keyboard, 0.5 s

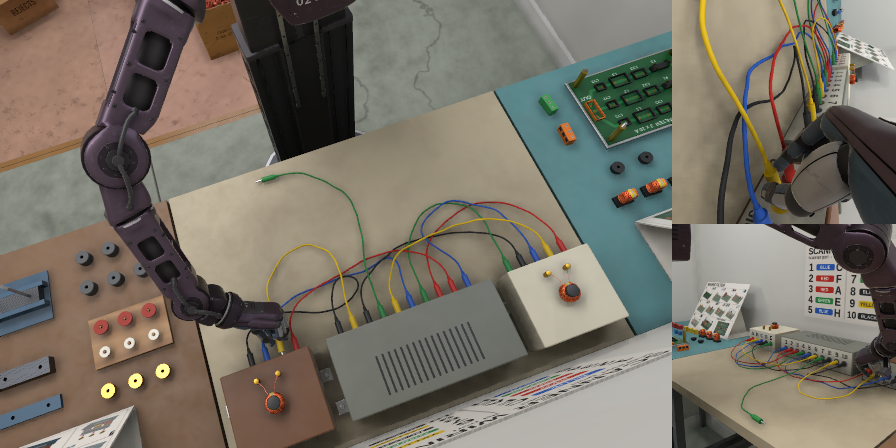R -158 924 117, 24 79 -56, 92 0 40, 6, tips 13 26 104, 13 52 106, 5 37 57, -8 35 51, -18 34 46. Base. Camera 965, -5 93 36, 100 5 0

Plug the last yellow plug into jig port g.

> a2 f2 w4 e2 thumb -1 0 0 index 0 1 -1 middle 0 0 3 ring 0 0 3 little 0 -1 4
